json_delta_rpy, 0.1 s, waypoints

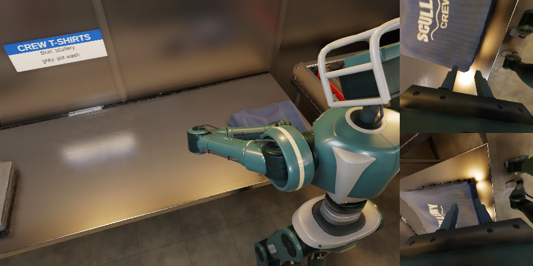R 294 -132 932, 33 -3 -95, -94 7 -33, 40. L 310 80 933, 33 -2 -94, -94 8 -33, 40. Base. Camera -391 584 1925, 66 -20 -72, -32 -95 -4

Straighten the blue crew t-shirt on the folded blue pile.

{"right": {"position": {"x": 4.7, "y": -1.6, "z": 10.0}, "rotation": {"roll": 0.0, "pitch": -0.1, "yaw": 0.0}, "grip": 0.39}, "left": {"position": {"x": 4.7, "y": -1.6, "z": 10.0}, "rotation": {"roll": 0.0, "pitch": -0.1, "yaw": 0.0}}, "base": {"forward": 0.1, "left": 0.1, "turn_left": 0.0}}
